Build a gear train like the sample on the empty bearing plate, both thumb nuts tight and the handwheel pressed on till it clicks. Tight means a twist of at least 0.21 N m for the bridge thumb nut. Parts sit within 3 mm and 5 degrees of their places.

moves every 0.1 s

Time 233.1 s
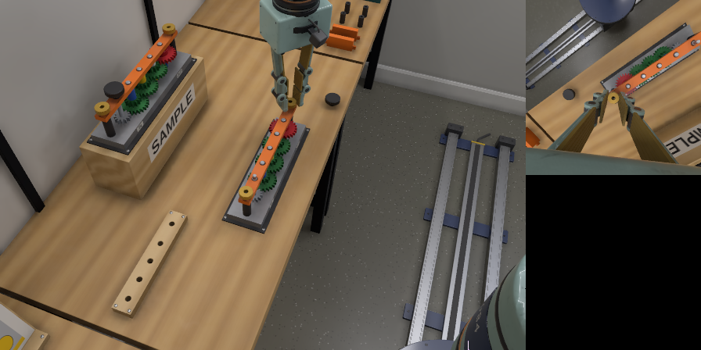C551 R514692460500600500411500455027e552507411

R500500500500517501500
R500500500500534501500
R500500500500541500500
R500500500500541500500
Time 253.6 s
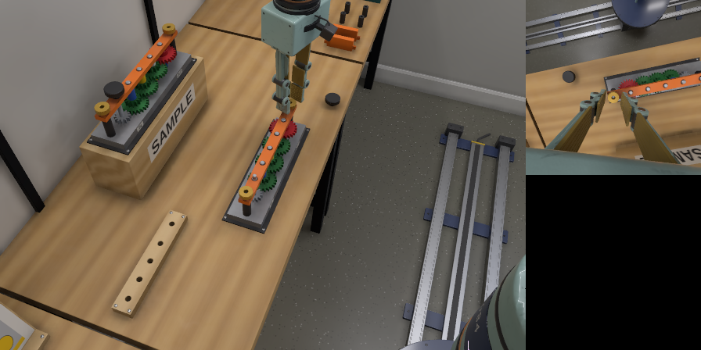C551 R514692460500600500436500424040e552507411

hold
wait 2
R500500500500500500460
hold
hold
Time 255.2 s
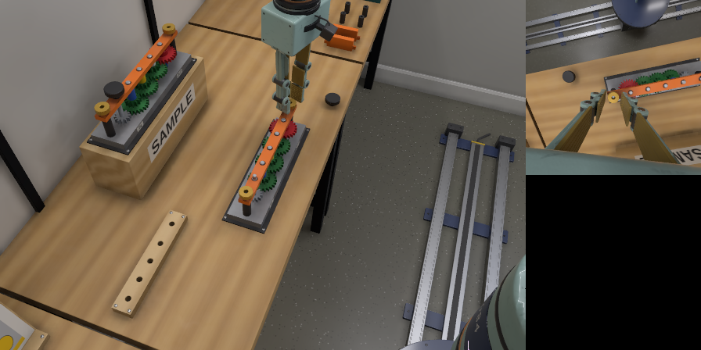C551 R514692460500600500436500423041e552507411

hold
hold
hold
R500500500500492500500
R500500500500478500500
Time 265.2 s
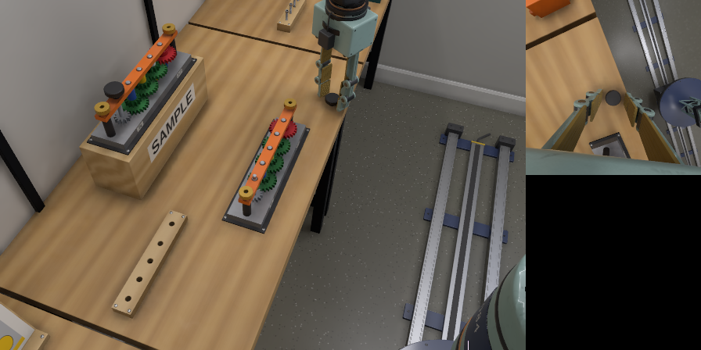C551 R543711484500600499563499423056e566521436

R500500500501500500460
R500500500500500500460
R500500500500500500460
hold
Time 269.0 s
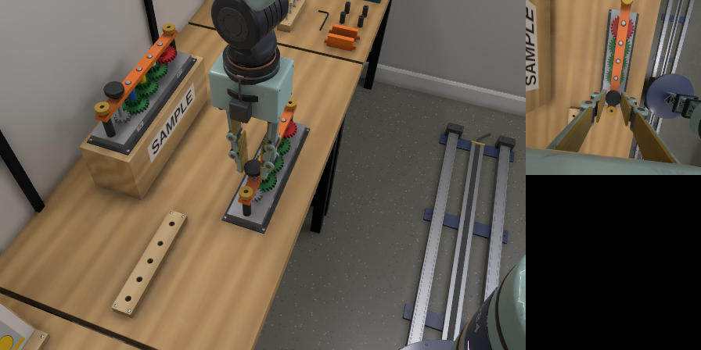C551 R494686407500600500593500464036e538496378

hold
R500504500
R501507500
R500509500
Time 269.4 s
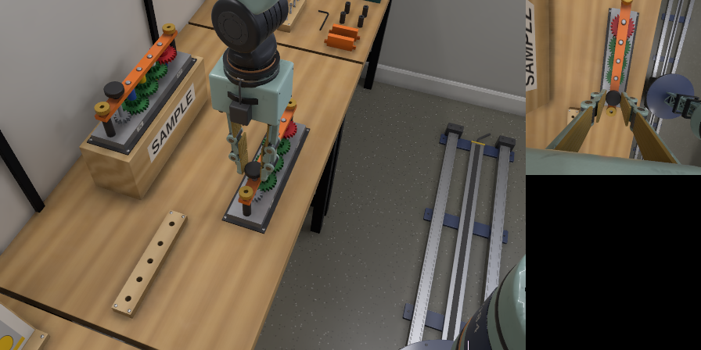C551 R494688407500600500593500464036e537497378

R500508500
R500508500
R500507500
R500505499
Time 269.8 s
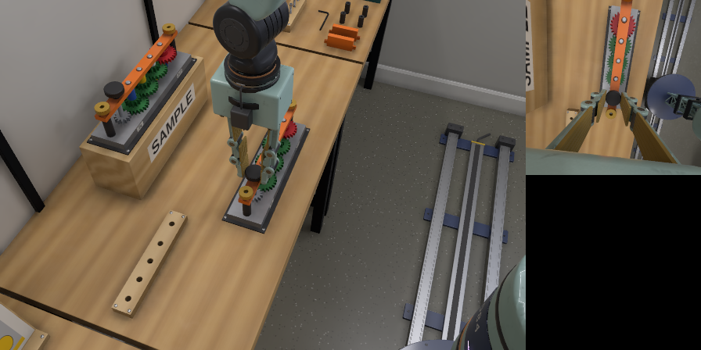C551 R494690407500600500593500464036e535499380

hold
hold
R500503500
R500501500500500500515
R500501500500500500513
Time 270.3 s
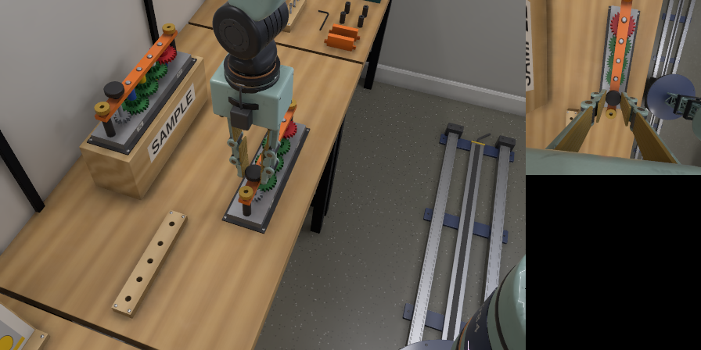C551 R494690407500600500594500465036e535499379

hold
hold
hold
hold
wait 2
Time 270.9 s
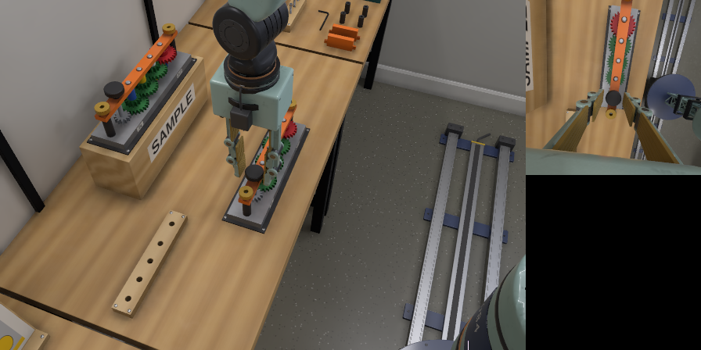C551 R494691407500600500594500465050e535499380

R500493500
R500485500500500500540
R500474499500500500540
R499467500500500500540
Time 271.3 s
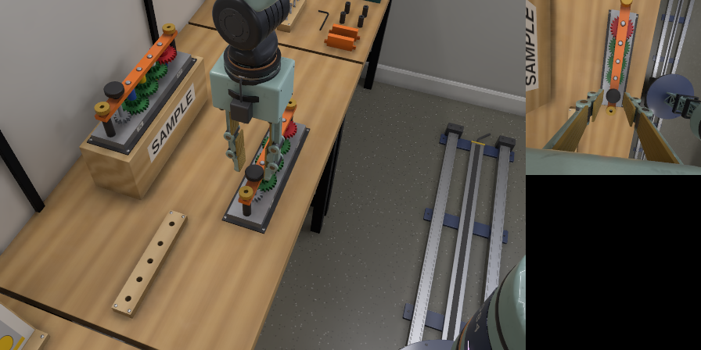C551 R494685407500600501593500465055e539495377

R500462500499500500540
R500462500499500500532
R499467500
R499473500
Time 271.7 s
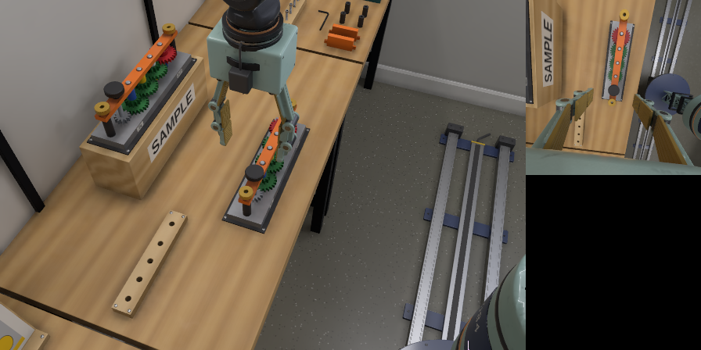C551 R494669407499600500594501465100e550487370

R500482500
R500489500
hold
hold
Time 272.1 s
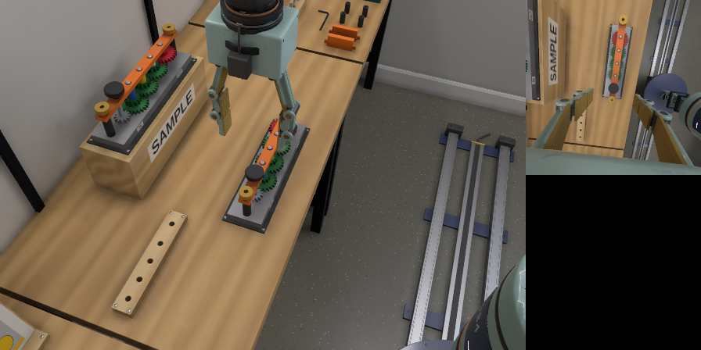C551 R494663407500600500594500465100e554484368

hold
hold
R500499500
hold
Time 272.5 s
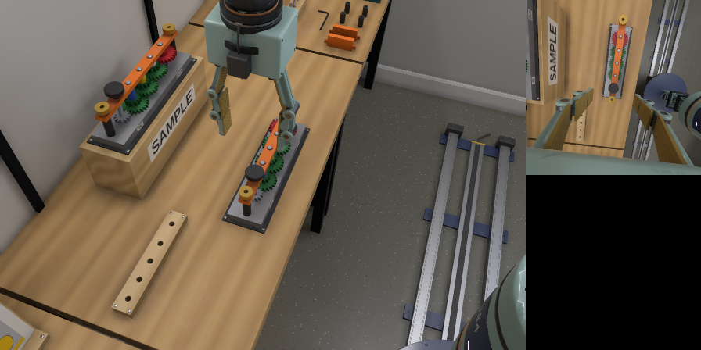C551 R494663407500600500593500465100e553484368

hold
hold
hold
hold
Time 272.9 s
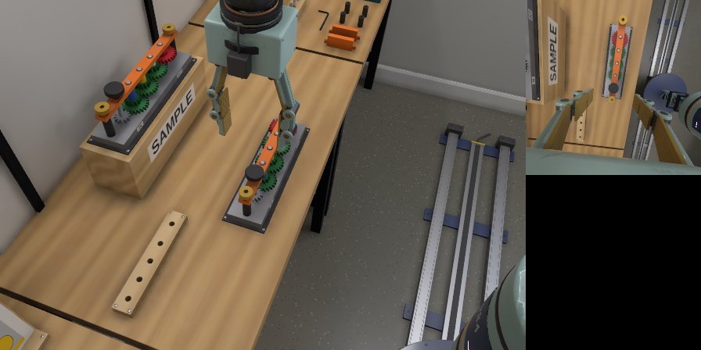C551 R494663407500600500593500465100e554484368

hold
hold
hold
hold
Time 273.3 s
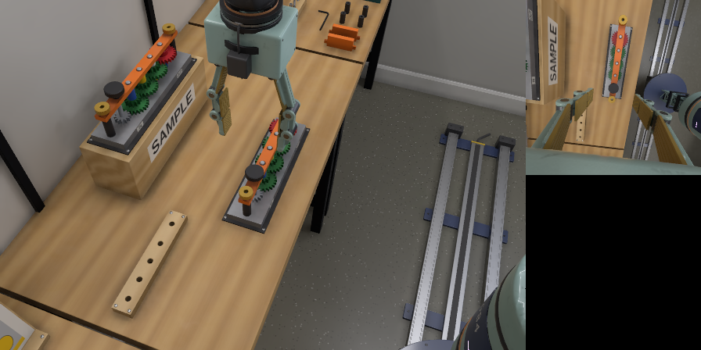C551 R494663407500600500593500465100e554484368

done
